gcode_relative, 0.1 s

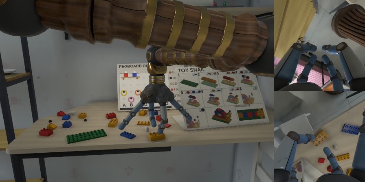R 518 -437 54, 0 0 -100, 90 43 0, 47, tips 0 -34 179, 146 0 158, 0 33 179, -146 0 158. L 386 427 295, 0 0 -100, 0 -100 0, 30, tips 0 25 178, 25 0 178, 0 -25 178, -25 0 178. Camera -227 -487 374, 96 17 -23, 17 -99 -2

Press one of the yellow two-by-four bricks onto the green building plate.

T1 G91 G1 X0.0 Y0.8 Z-8.7 A0.0 B0.0 C0.0 S46.9
T2 G91 G1 X0.0 Y0.0 Z0.0 A0.0 B0.0 C0.0 S29.9
